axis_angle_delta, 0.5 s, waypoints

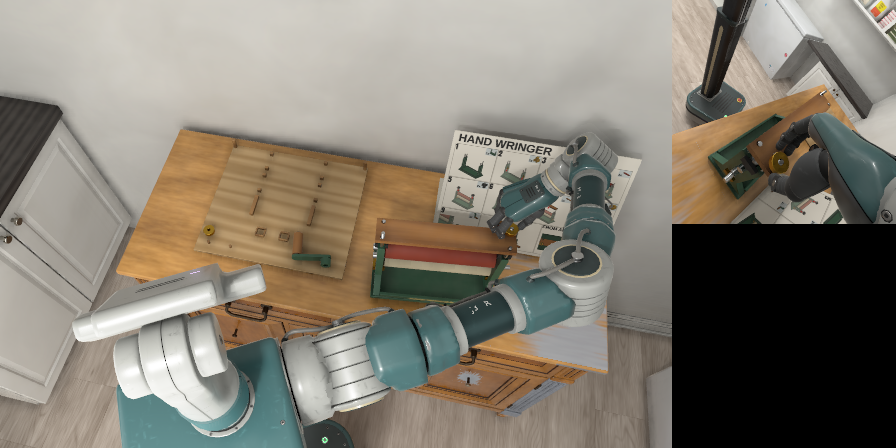R 301 -610 258, 1 0 -100, 2 100 0, 32, tips 15 23 125, 24 70 126, 7 70 125, -10 40 66, -21 39 60. Base. Camera -107 -113 1256, 47 -13 -88, -30 -95 -2

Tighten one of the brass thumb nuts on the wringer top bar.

position: 0.0 0.0 0.0; rotation: -0.67 0.28 0.69 0.4; gripper: 2.2; thumb: 0.0 0.6 0.0; index: 0.0 -0.6 0.0; middle: 0.0 -0.5 0.0; ring: 0.0 0.0 0.0; little: 0.0 0.0 0.0
base: 0.0 0.0 0.0
